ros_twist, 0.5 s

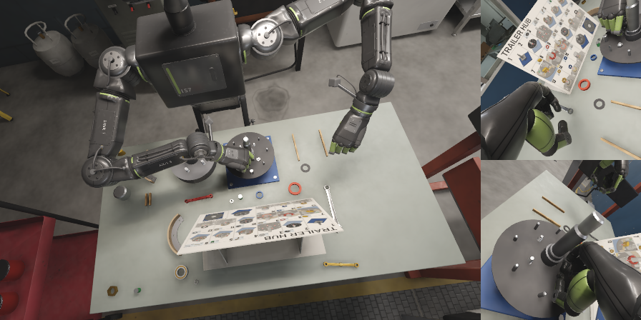R 284 82 924, -2 2 -100, 15 99 2, 4, tips 17 33 106, 19 61 107, 6 43 73, -10 40 65, -22 39 59. L 319 402 1015, 0 1 -100, -76 65 0, 8, tips 18 -30 106, 18 -63 108, 7 -43 74, -10 -40 66, -22 -39 60. Base. Camera 646 126 1761, -41 -5 -91, 13 98 -11

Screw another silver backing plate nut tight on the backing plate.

right_twist: {linear: {x: 0.000, y: -0.002, z: 0.000}, angular: {x: 0.00, y: 0.04, z: -1.59}}
right_gripper: {position: 0.000}
right_thumb: {thumb_x: 0.003, thumb_y: 0.021, thumb_z: -0.010}
right_index: {index_x: 0.004, index_y: -0.017, index_z: -0.009}
right_middle: {middle_x: 0.000, middle_y: 0.000, middle_z: -0.012}
right_ring: {ring_x: 0.001, ring_y: 0.000, ring_z: -0.012}
right_little: {little_x: 0.003, little_y: 0.002, little_z: -0.010}
left_twist: {linear: {x: 0.000, y: 0.001, z: 0.000}, angular: {x: 0.00, y: 0.00, z: 0.00}}
left_gripper: {position: 0.007}
left_thumb: {thumb_x: 0.000, thumb_y: 0.000, thumb_z: 0.000}
left_index: {index_x: 0.000, index_y: 0.000, index_z: 0.000}
left_middle: {middle_x: 0.000, middle_y: 0.000, middle_z: 0.000}
left_ring: {ring_x: 0.000, ring_y: 0.000, ring_z: 0.000}
left_little: {little_x: 0.000, little_y: 0.000, little_z: 0.000}
cmd_vel: {linear: {x: 0.000, y: 0.000}, angular: {z: 0.000}}
